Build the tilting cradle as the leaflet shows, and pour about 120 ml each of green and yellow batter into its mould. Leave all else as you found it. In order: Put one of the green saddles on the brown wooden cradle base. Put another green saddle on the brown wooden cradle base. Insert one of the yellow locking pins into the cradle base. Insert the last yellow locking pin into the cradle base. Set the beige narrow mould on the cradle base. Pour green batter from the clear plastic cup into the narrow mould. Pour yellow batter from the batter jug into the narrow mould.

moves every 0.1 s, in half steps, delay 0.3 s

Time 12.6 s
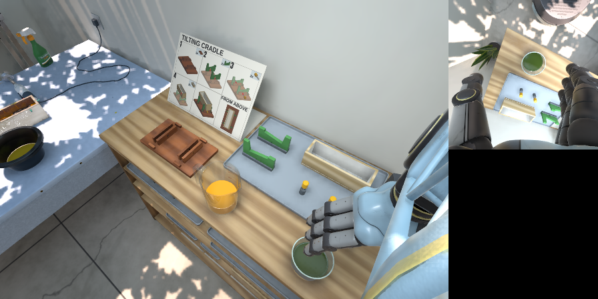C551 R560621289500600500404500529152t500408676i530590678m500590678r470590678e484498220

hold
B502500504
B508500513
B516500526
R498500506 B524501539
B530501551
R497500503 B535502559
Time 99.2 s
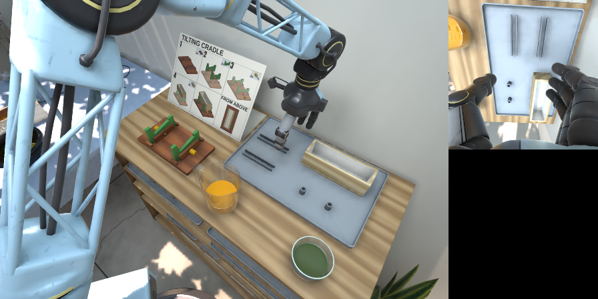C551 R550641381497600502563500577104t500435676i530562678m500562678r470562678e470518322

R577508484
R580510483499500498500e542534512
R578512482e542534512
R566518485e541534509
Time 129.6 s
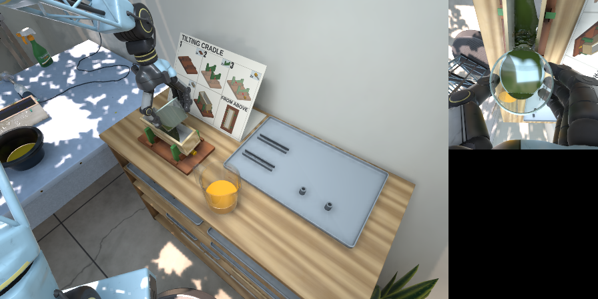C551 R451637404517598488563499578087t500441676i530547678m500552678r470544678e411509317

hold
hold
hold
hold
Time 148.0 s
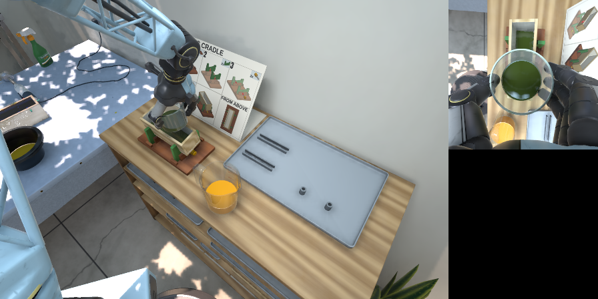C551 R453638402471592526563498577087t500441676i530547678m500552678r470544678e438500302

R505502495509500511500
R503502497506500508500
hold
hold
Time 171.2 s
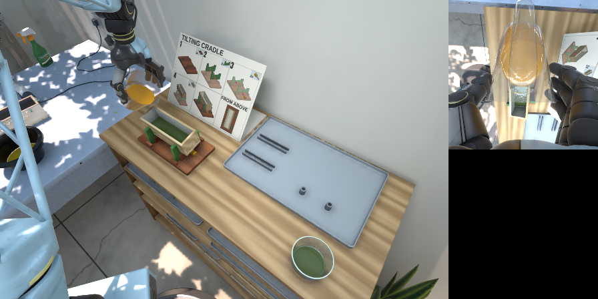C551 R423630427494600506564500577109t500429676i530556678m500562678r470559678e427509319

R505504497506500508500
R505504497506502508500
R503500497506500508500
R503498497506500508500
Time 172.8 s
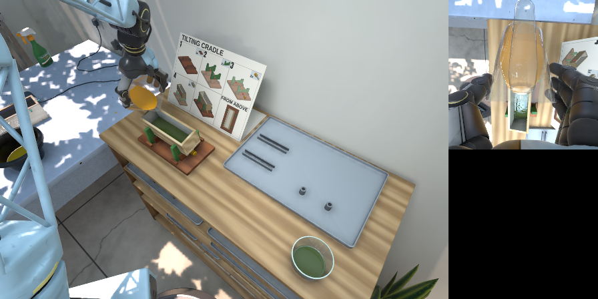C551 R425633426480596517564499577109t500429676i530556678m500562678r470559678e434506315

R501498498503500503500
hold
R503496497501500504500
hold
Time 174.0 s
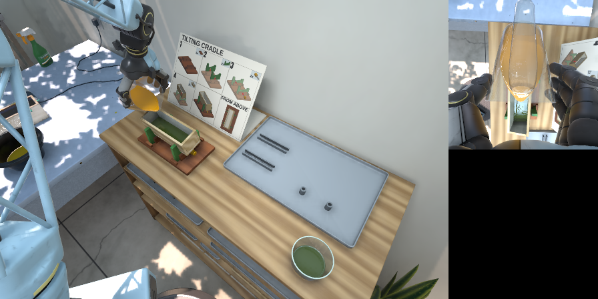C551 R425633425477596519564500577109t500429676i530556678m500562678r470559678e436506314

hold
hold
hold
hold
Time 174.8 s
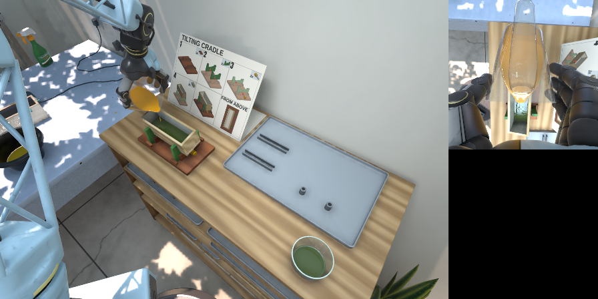C551 R425633426477596519564500577109t500429676i530556678m500562678r470559678e436506314

hold
hold
hold
hold
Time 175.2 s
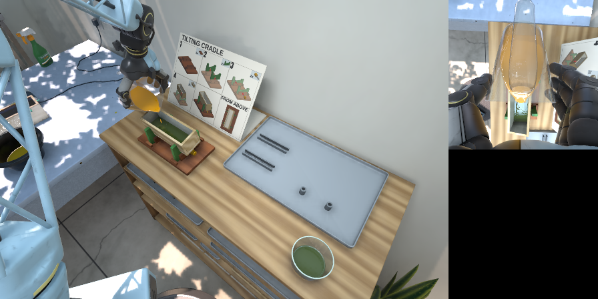C551 R425633426477596519564500577109t500429676i530556678m500562678r470559678e436506314

hold
hold
hold
hold
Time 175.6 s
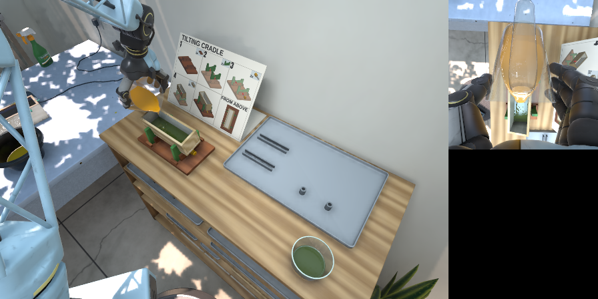C551 R425633426477596519564500577109t500429676i530556678m500562678r470559678e436506314

hold
hold
hold
hold
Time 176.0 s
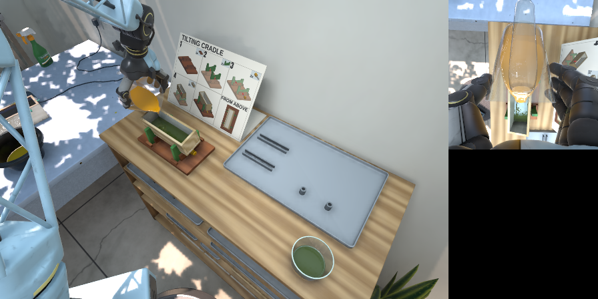C551 R425633426477596519564500577109t500429676i530556678m500562678r470559678e436506314

hold
hold
hold
hold
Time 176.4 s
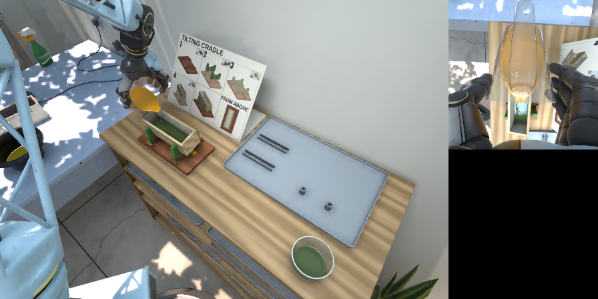C551 R425633426477596519564500577109t500429676i530556678m500562678r470559678e436506314

hold
hold
hold
hold
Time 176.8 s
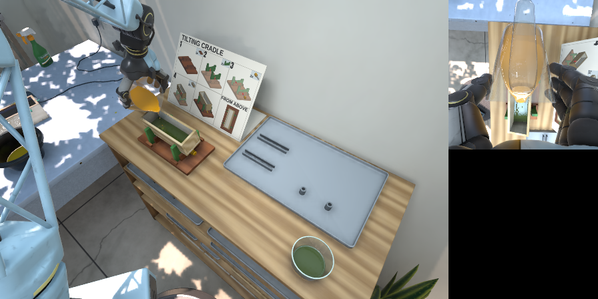C551 R425633426477596519564500577109t500429676i530556678m500562678r470559678e436506314

hold
hold
hold
hold
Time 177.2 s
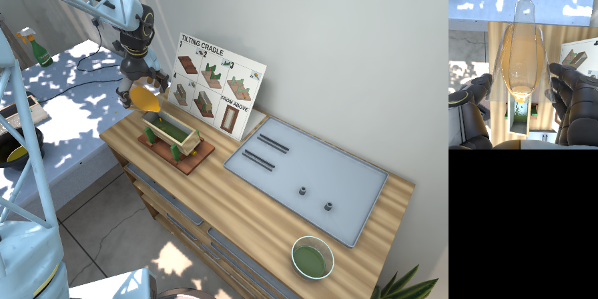C551 R425633426477596519564500577109t500429676i530556678m500562678r470559678e436506314

hold
hold
hold
hold
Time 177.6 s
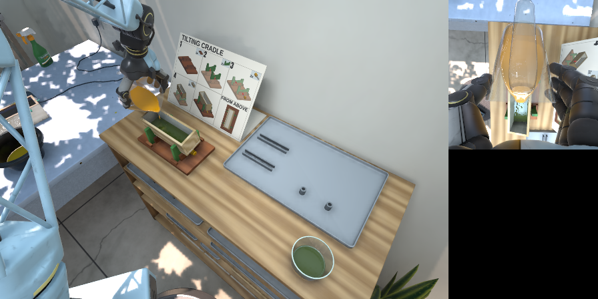C551 R425633426477596519564500577109t500429676i530556678m500562678r470559678e436506314

hold
hold
hold
hold
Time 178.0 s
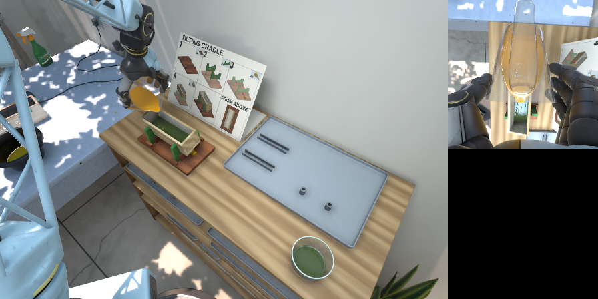C551 R425633426477596519564500577109t500429676i530556678m500562678r470559678e436506314

hold
hold
hold
hold
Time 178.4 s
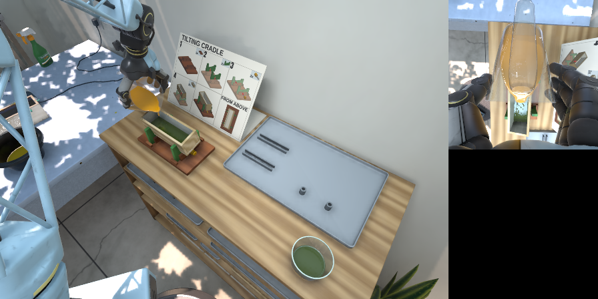C551 R425633426477596519564500577109t500429676i530556678m500562678r470559678e436506314

hold
hold
hold
hold
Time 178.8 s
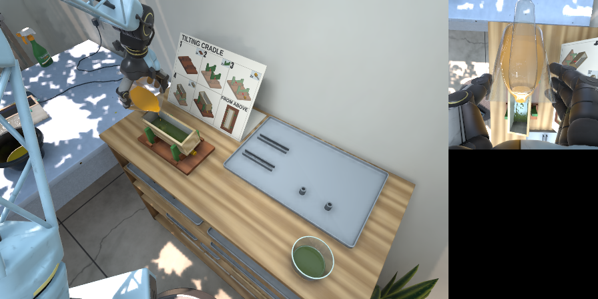C551 R425633426477596519564500577109t500429676i530556678m500562678r470559678e436506314

hold
hold
hold
hold
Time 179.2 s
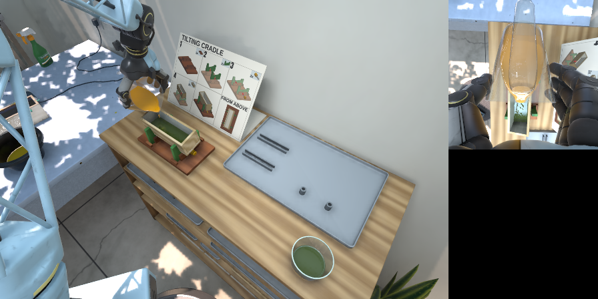C551 R425633426477596519564500577109t500429676i530556678m500562678r470559678e436506314

hold
hold
hold
hold
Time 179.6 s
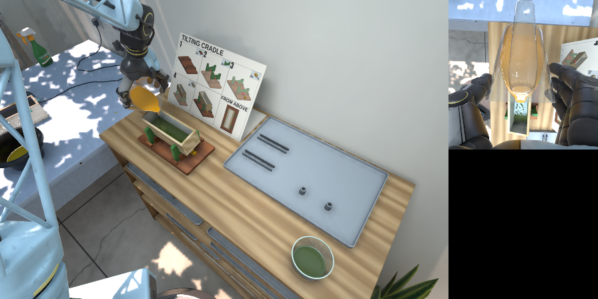C551 R425633426477596519564500577109t500429676i530556678m500562678r470559678e436506314

hold
hold
hold
hold
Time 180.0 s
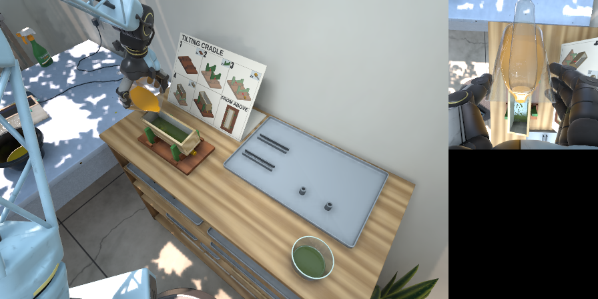C551 R425633426477596519564500577109t500429676i530556678m500562678r470559678e436506314

hold
hold
hold
hold
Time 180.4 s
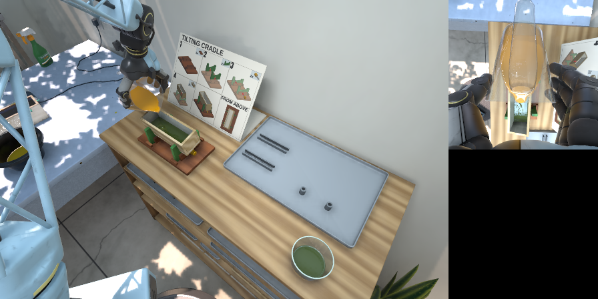C551 R425633426477596519564500577109t500429676i530556678m500562678r470559678e436506314

hold
hold
R501496498501500502500
R501498498503500503500
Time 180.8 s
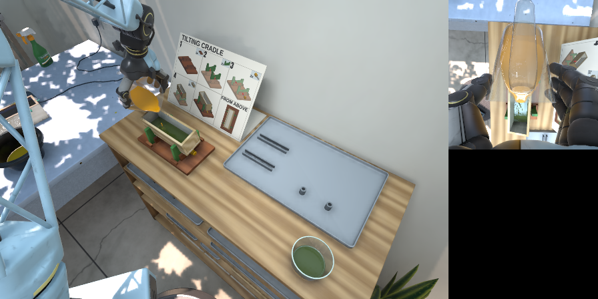C551 R425633426477596519564500577109t500429676i530556678m500562678r470559678e436506314

R502498499503500503500
R502500499503500505500
R503500497503500505500
R503500497503500503500
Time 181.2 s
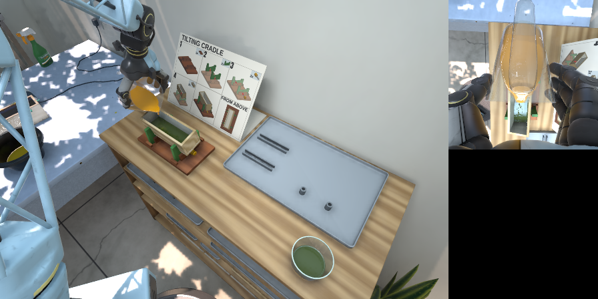C551 R425633425477595520564500577109t500429676i530556678m500562678r470559678e436505314

R501498498503500503500
R501498498503500505500
R502498499503500505500
hold
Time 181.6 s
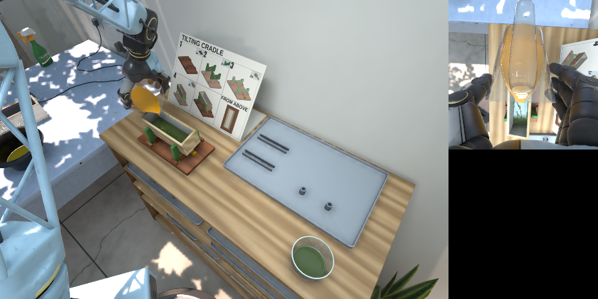C551 R425634425475594521564500577109t500429676i530556678m500562678r470559678e438505313

R501496498503500503500
hold
hold
R502498499501500502500
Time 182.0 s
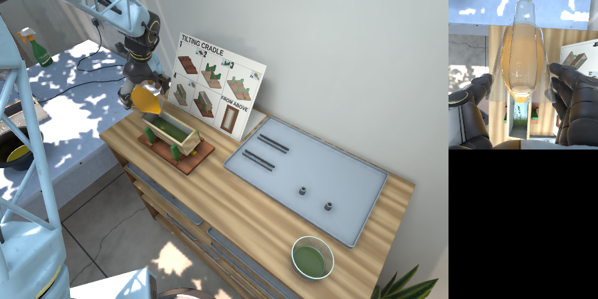C551 R426634425473594523564500577109t500429676i530556678m500562678r470559678e439505313

hold
R502498499501500502500
hold
R501498498501500502500
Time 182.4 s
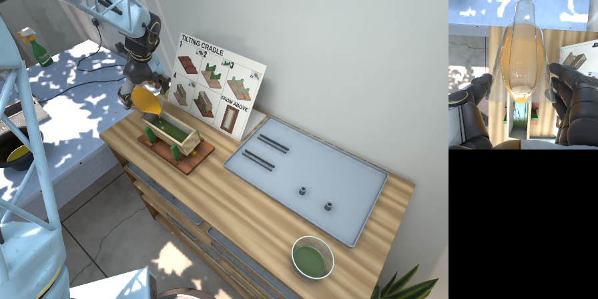C551 R426634425472593524564500577109t500429676i530556678m500562678r470559678e439505313

hold
R501496498
hold
hold
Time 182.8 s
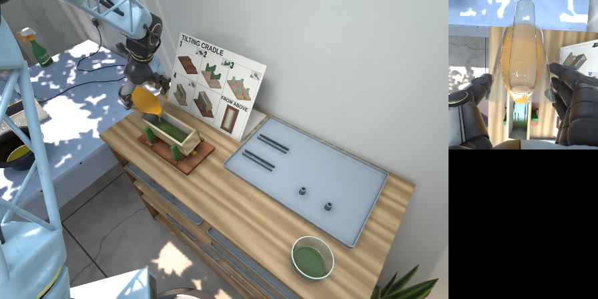C551 R426634425471593524564500577109t500429676i530556678m500562678r470559678e440505313

hold
hold
hold
hold
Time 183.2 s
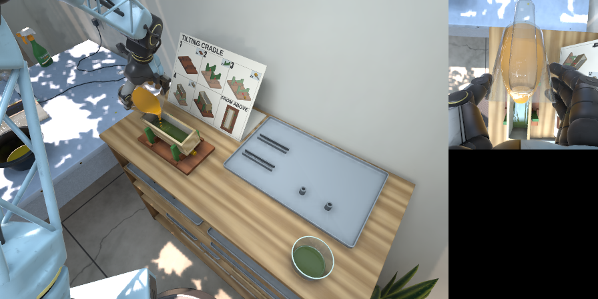C551 R426634425471593524564500577109t500429676i530556678m500562678r470559678e440505312

hold
hold
hold
hold
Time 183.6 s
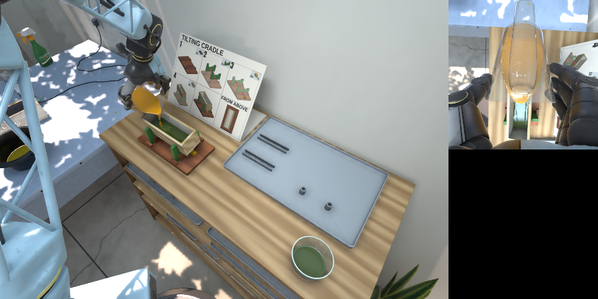C551 R426634425471593524564500577109t500429676i530556678m500562678r470559678e440505312

hold
hold
hold
hold
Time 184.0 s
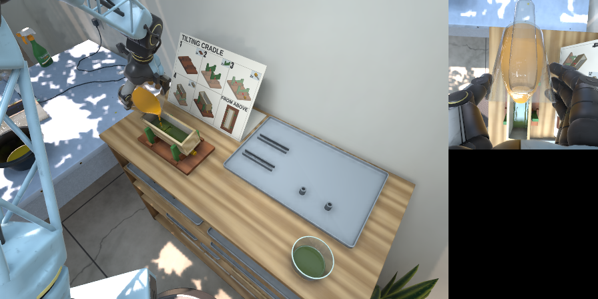C551 R426634425471593524564500577109t500429676i530556678m500562678r470559678e440505312

hold
hold
hold
hold
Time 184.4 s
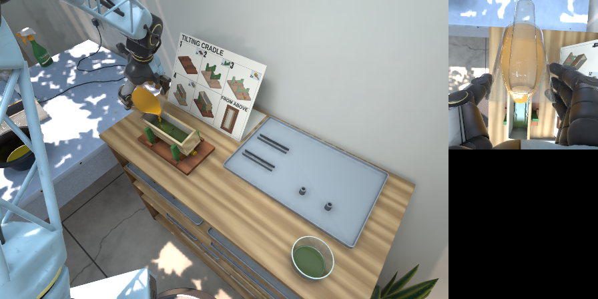C551 R426634425471593524564500577109t500429676i530556678m500562678r470559678e440505312

hold
hold
hold
hold
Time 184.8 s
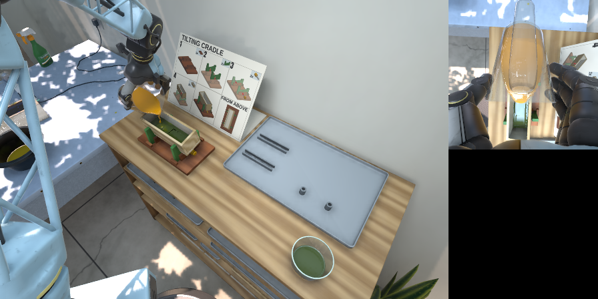C551 R426634425471593524564500577109t500429676i530556678m500562678r470559678e440505312

hold
hold
hold
hold
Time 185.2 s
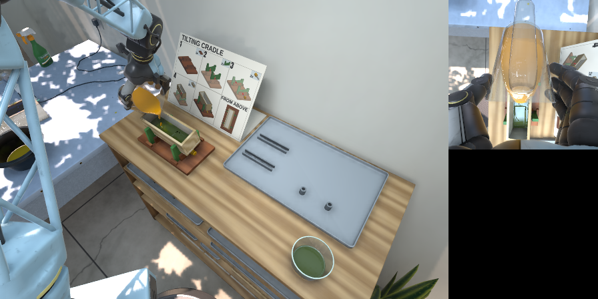C551 R426634425471593524564500577109t500429676i530556678m500562678r470559678e440505312

hold
hold
hold
hold
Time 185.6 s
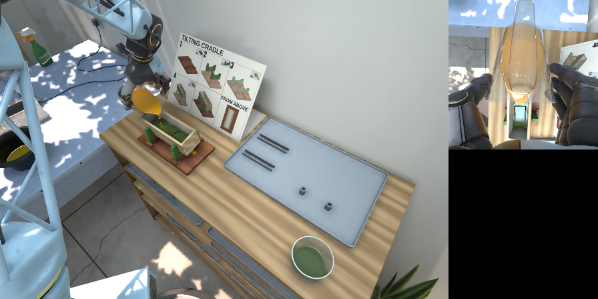C551 R426634425471593524564500577109t500429676i530556678m500562678r470559678e440505312

hold
hold
hold
hold
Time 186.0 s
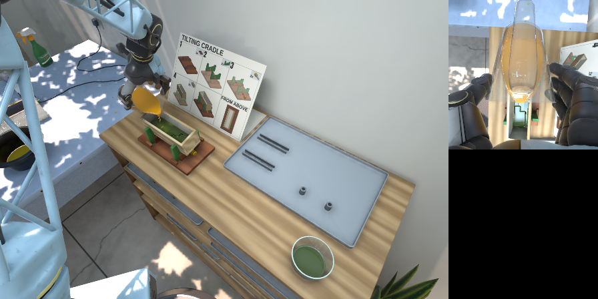C551 R426634425471593524564500577109t500429676i530556678m500562678r470559678e440505312

hold
hold
hold
hold
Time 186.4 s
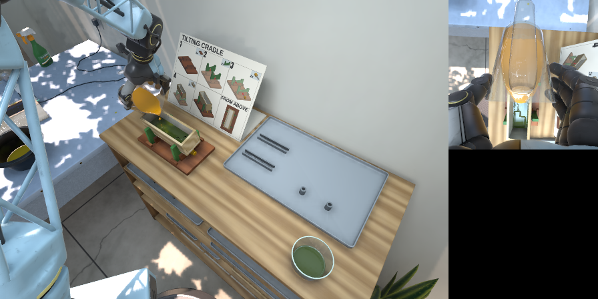C551 R426634425471593524564500577109t500429676i530556678m500562678r470559678e440505312

hold
Rt500523501r500488499
hold
hold
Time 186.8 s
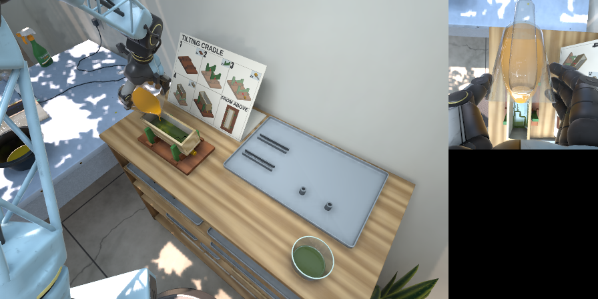C551 R426634425471593524564500577109t500429676i530556678m500562678r470559678e440505312

hold
hold
hold
hold
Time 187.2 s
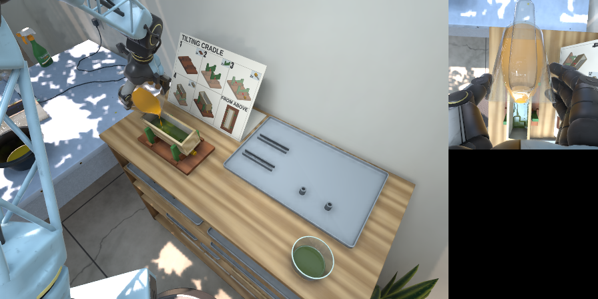C551 R426634425471593524564500577109t500429676i530556678m500562678r470559677e440505312

hold
hold
hold
hold
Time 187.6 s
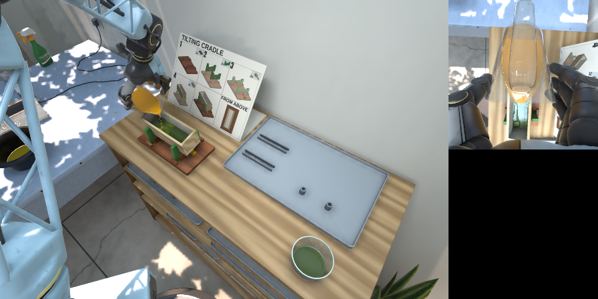C551 R426634425471593524564500577109t500429676i530556678m500562678r470559677e440505312

hold
hold
hold
hold
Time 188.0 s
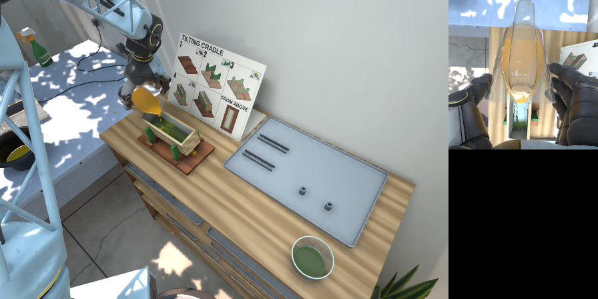C551 R426634425471593524564500577109t500429676i530556678m500562678r470559677e440505312

hold
hold
hold
hold
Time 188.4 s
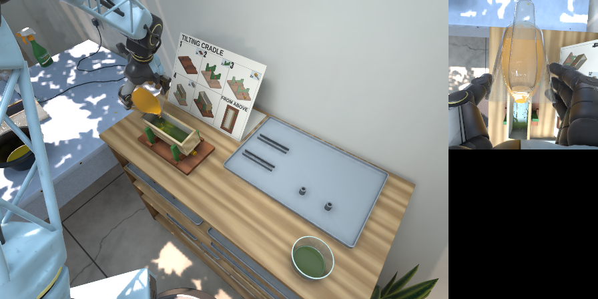C551 R426634425471593524564500577109t500429676i530556678m500562678r470559677e440505312

hold
hold
hold
hold
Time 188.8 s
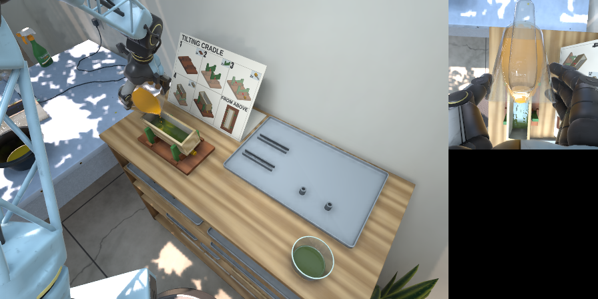C551 R426634425471593524564500577109t500429676i530556678m500562678r470559677e440505312

hold
hold
hold
hold
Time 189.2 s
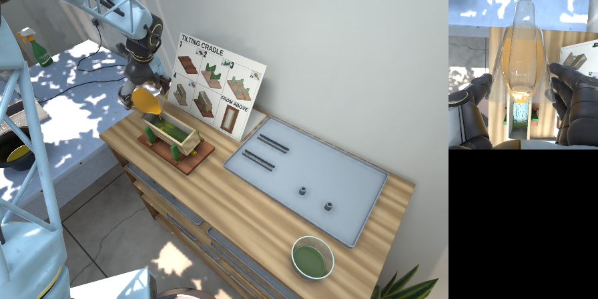C551 R426634425471593524564500577109t500429676i530556678m500562678r470559677e440505312

hold
hold
hold
hold
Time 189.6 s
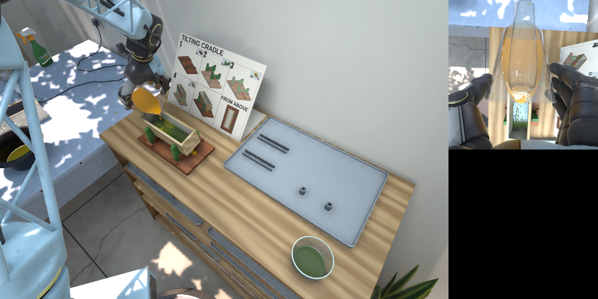C551 R426634425471593524564500577109t500429676i530556678m500562678r470559677e440505312

hold
hold
hold
hold
